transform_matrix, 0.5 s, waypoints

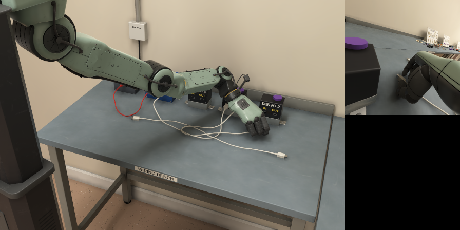R 698 -362 6, 16 -35 -92, -56 -80 21, 6, tips 22 38 129, 24 75 131, 8 52 90, -13 48 79. Base. Camera -501 -726 861, 71 45 -54, 53 -85 0
matrix: 0.811 -0.562 0.165 0.698 -0.484 -0.801 -0.353 -0.362 0.330 0.207 -0.921 0.006; gripper: 0.006; thumb: 0.022 0.038 0.129; index: 0.024 0.075 0.131; middle: 0.008 0.052 0.090; ring: -0.013 0.048 0.079
base: 0.000 0.000 0.000

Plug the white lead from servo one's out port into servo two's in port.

matrix: 0.601 -0.729 0.328 0.700 -0.723 -0.671 -0.168 -0.354 0.342 -0.136 -0.930 0.006; gripper: 0.013; thumb: 0.022 0.033 0.129; index: 0.023 0.079 0.131
